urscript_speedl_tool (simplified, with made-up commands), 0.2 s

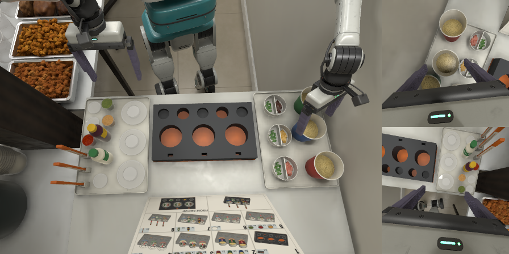R -239 569 342, 1 98 -20, -100 0 -3, 128. L 410 694 232, 18 94 -29, -86 0 -52, 120. Camera 807, -2 96 30, 100 2 0

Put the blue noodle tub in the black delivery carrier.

right: speedl(in_tool([0.000, 0.000, 0.000, 0.00, 0.00, 0.00]), a=5)
right: rq_move(0)
left: speedl(in_tool([0.002, 0.005, 0.084, 0.00, 0.00, 0.00]), a=5)
left: rq_move(16)
